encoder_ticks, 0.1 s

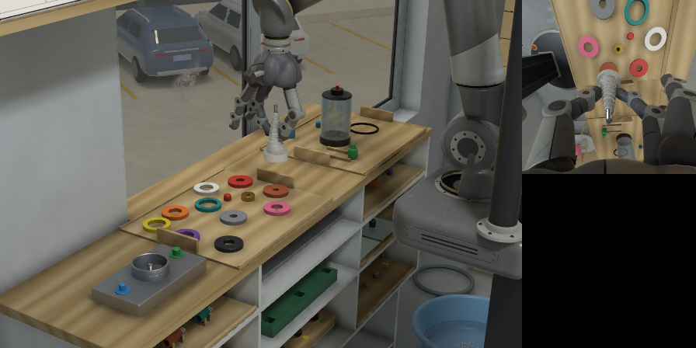R joints -5 5 5 114 -21 73 -3, 489 76 164, 0 0 -100, 99 -12 0, 21, tips 0 -24 175, 30 95 176, 0 21 178, -30 106 172. Torso joints 665. Base. Camera -487 1555 812, 52 -76 -39, -82 -57 1
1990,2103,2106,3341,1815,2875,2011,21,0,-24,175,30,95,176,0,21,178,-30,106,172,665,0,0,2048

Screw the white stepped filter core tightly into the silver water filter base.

1986,2103,2110,3343,1815,2873,2004,6,0,-5,168,30,95,176,0,-8,165,-30,108,170,665,0,0,2048
